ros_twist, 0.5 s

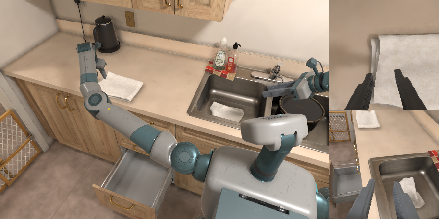R 445 16 1207, 26 72 -64, 94 -34 0, 36. L 506 918 1006, 39 15 -91, 14 -98 -10, 42. Camera -374 130 1834, 65 28 -71, 38 -93 -2

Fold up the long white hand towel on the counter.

right_twist: {linear: {x: 0.001, y: 0.001, z: 0.000}, angular: {x: 0.00, y: 0.00, z: 0.00}}
right_gripper: {position: 0.036}
left_twist: {linear: {x: 0.036, y: 0.019, z: -0.090}, angular: {x: -0.04, y: -0.04, z: 0.04}}
left_gripper: {position: 0.042}
